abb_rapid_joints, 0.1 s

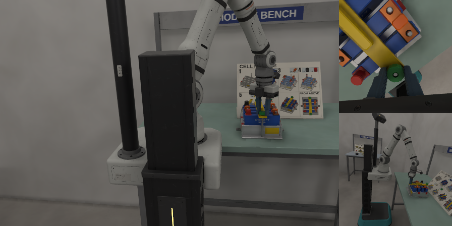R joints 45 23 125 0 32 -9, 355 -298 123, 0 0 -100, -59 -81 0, 29. Torso joints 573. Base. Camera -898 -154 532, 93 20 -31, 19 -98 -6
MoveAbsJ [45.3,22.6,124.9,-0.2,32.5,-9.2], vmax, fine, tool0;
g_MoveTo 28.6;
Set_torso [573.0];
Set_base [0.0,0.0,0.0];

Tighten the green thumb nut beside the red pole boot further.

MoveAbsJ [45.2,22.5,124.6,-0.2,32.8,-3.4], vmax, fine, tool0;
g_MoveTo 0.0;
Set_base [0.1,0.0,0.0];
